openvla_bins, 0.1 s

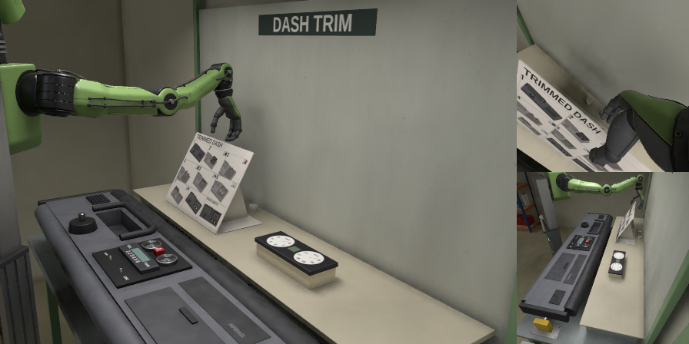R -138 -141 1767, -34 93 -15, 70 36 62, 57, tips 15 11 124, 21 83 125, 4 83 125, -13 84 121. Base. Camera 1505, 1 -96 -27

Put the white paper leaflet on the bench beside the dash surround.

128 136 130 126 128 128 152 128 128 128 128 128 128 128 128 128 128 128 128 128 128 128
